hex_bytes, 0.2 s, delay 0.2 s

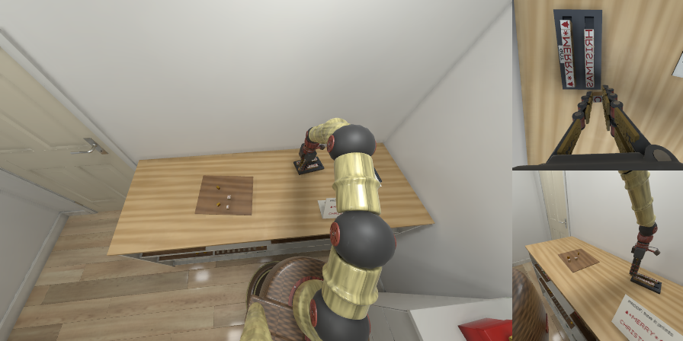R 286 900 612, -1 100 0, 31 0 -95, 19. Base. Camera 1833, 0 84 55, 100 0 0

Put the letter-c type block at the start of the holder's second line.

AA37C8811805810808E60800800800
